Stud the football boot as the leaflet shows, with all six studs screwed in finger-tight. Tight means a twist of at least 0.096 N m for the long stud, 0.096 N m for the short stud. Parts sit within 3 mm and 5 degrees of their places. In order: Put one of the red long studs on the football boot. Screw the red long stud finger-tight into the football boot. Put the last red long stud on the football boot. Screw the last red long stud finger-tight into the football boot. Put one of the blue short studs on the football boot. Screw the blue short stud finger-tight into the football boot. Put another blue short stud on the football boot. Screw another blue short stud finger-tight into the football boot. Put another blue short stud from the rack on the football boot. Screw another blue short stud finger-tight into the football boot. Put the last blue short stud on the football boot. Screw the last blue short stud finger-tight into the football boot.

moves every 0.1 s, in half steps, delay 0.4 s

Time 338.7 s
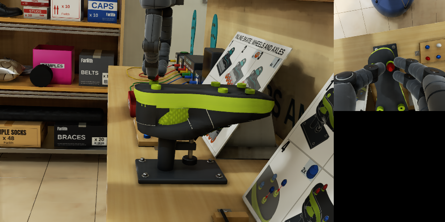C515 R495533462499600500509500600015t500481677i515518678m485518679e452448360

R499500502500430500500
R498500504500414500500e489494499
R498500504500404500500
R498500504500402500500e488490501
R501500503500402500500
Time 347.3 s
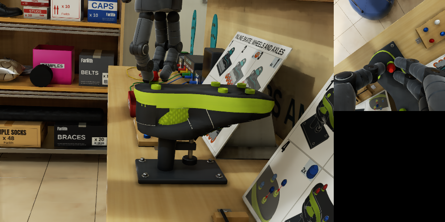C515 R495535462499600500549501587017t500480676i515519678m485520678e444441363

R502498501500402500500
R499496502500400500500e481486506
R501496503500398500500
R500496504500398500500e480486508
R497498505502398501500
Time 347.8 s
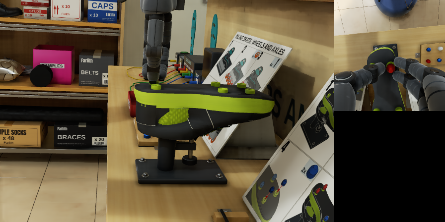C515 R495536461499600500494500600015t500480676i515518678m485518678e441439364

R498498504500400500500e479486507
R499498502500400500500
R497496505500400500500e477484511
R498498504500400500500
R498496504500398500500e477484511
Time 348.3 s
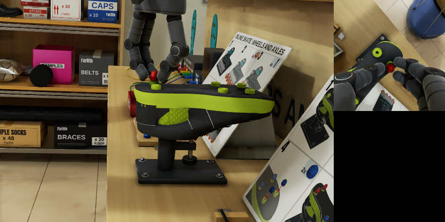C515 R496535462499600499416499555015t500480676i515518678m485518678e436435367

R496498503502398501500e475484510
R496496504502400501500
R496496504501400498500
R496498503501398498500e476484513
R496498503500398500500
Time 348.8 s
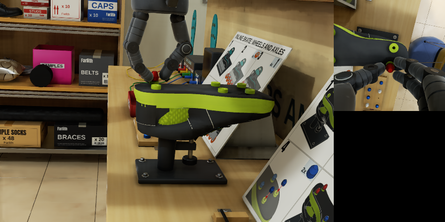C515 R496535462499600499406499466015t500480676i515518678m485518678e430430371

R495496502502400501500e474484516
R495498502502400501500
R496496500500400500500
R496498500500400500500
R495498502500408500500e494500499
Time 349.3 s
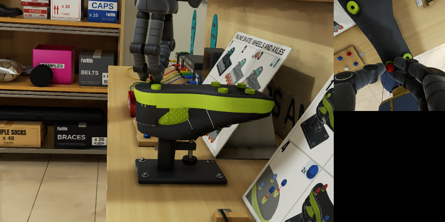C515 R496535463500600499471499404015t500480676i515518678m485518678e423425375

R496498500500422500500e524518474
R498498499502440501500e542526465
R499498502500456500500e539524470
R496498503500476500500
hold
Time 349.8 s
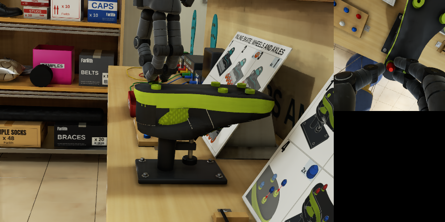C515 R495535463500600499557499418015t500480676i515518678m485518678e418422379

hold
hold
Rt500501500i500498500m500498500
Rt500504500i500495500m500495500
Ri500495500m500495500
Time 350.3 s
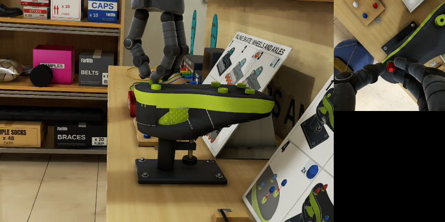C515 R495535463500600500581500442015t500480676i515518678m485518678e424427373

Rt500504500i500495500m500494500
Rt500504501i500499500m500494500
Rt500499500m500494499
Rt500501499i500497499m500498499
Rt500504497i500493497m500498498
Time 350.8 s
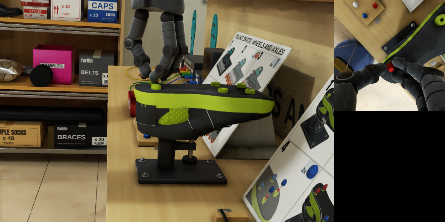C515 R495535463500600500581500441009t500483676i515515679m485514678e424427373

Rt500507497i500492497m500498498
R498498504500508500500t500506498i500493498m500497499e519510489
R496498503500522500500i500494498e538524478
R499498502500540500500e553534470
R499498502498558499500t500505498i500493497m500496498
R499498502498578499500t500507497i500493497
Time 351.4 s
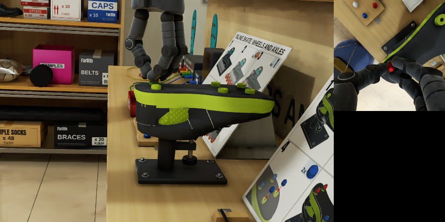C515 R495535463500600500581500441004t500485676i515514678m485510677e424427373

R498498504498592499500t500508497
R501498503500600500500
R499498502500602500500i500493497m500499500e526518488
R500498500500602500500
R499498502498600499500
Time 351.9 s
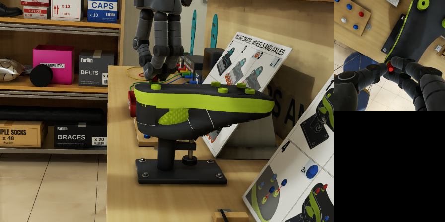C515 R495535463500600499549500413002t500486676i515512678m485508677e433432368

R500498500498600499500e521516495
R500500500498600499500
R498500499500600500500e520516492
R499500497500600500500
R497498496498600499500e517516493
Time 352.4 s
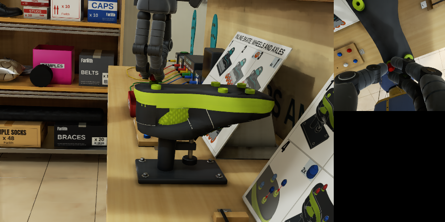C515 R496535463500600500461500408002t500486676i515512678m485508677e440437365

R496498498497598501500
R496498498499598502500e517514493
R496500498500598500500m500496498
R495500497498598499500e515514492
R495500497498598499500
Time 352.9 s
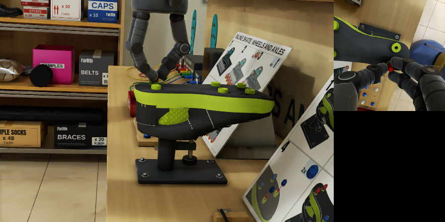C515 R496535462500600500403500475001t500486676i515511677m485508677e445441363

R494500499500598500500e515514492
R494500499500596500500
R493500501499594502500e512512495
R493500501499592502500e489492504
R493500501498592499500e486488502
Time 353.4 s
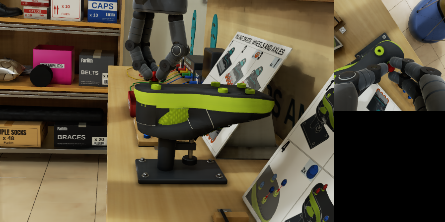C515 R496535462500600500420500560000t500486676i515510677m485508677e449445362

R490500502498594499500e499500497
R492500503500588500500e487492500
R494500504500576500500e470478505
R494500504500560500500
R495500502500542500500e497500496
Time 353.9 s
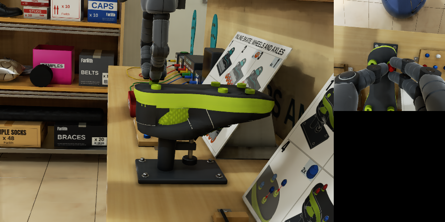C515 R495535461500600499494501600000t500487676i515510677m485509677e448444361

R495500502500522500500
R494500504500508500500
R496500503
hold
R497498501500500500500
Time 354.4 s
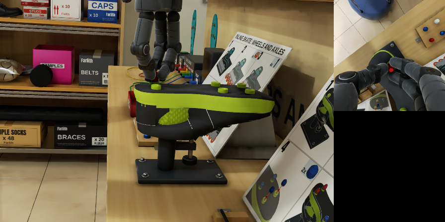C515 R495535461500600500554500584000t500487676i515509676m485509677e445442362

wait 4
Rt500505498i500497499m500497499
Rt500500499i500502500m500502500
Rt500495501i500507501m500508501
Rt500493501i500508501m500509501
R498498504i500508502m500509502
Ri500506502
R498498504500490500500i500502500m500501500
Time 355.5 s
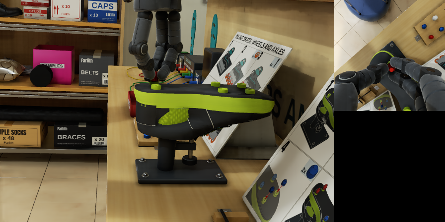C515 R495535461500600500558500582001t500487675i515511677m485510677e445442362

R496500503500478500500
R496500503500460500500i500499499
R499498502500442500500i500499500e491492504
R499496502500426500500
R499498502500414500500e486488506
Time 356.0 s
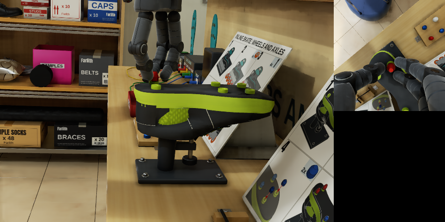C515 R495535462500600500554500584016t500480676i515519678m485519678e445442362

R500498500500404500500
R501498503500402500500e484488505
R501498503500402500500
R499498502500402500500e483488507
R498496504500402500500
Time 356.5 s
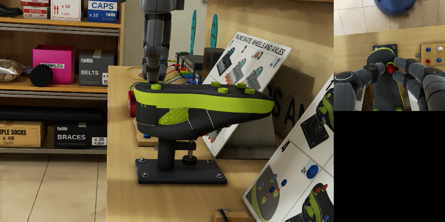C515 R495536461499600500494500600015t500480676i515518678m485518678e442440363

R498496504500402500500e480486508
R500498504500402500500
R498496504502402501500e479484507
R498496504502400501500
R498498504501398498500e477484511
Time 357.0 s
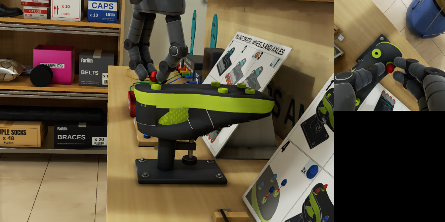C515 R495535462499600499418500557015t500480676i515518678m485518678e438436366

R498498504501396498500
R496496503500396500500e476486513
R496498504500398500500
R496498504500398500500e476484513
R496498503502398501500
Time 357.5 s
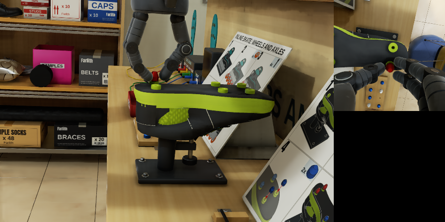C515 R496536462499600499405499469015t500480676i515518678m485518678e432431370

R496498503502398501500e473484513
R496498503500398500500
R495496502500398500500
R495496502502398501500e474486512
R496496500502400501500e481490506
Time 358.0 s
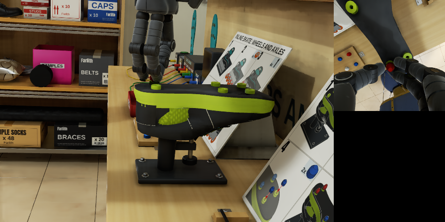C515 R496536463499600499469499405015t500480676i515518678m485518678e426427374

R496498500500412500500e512508486
R496498500500430500500e537524467
R498498499500448500500e542528465
R497496501500466500500e530520475
R496496503500484500500
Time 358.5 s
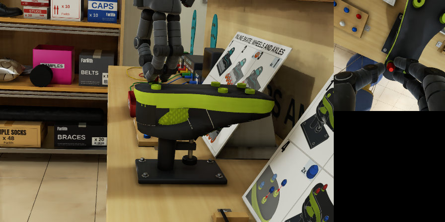C515 R495535463499600499557500418015t500480676i515518678m485518678e419423378

hold
R496498503
hold
Rt500505500i500495500m500495500
hold
